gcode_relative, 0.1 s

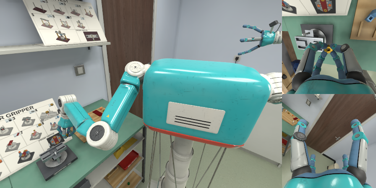R 363 -236 619, 31 94 -14, 94 -33 -8, 126, tips 0 -73 123, 72 0 123, 0 72 123, -72 0 123. L -174 628 138, -12 21 -97, 91 42 -2, 15, tips 0 13 124, 15 0 123, 0 -15 124, -14 0 123. Base. Camera -559 65 668, 85 28 -45, 31 -95 1

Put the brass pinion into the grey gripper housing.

T2 G91 G1 X-20.3 Y5.4 Z-1.4 A-3.1 B-1.7 C0.0 S0.1
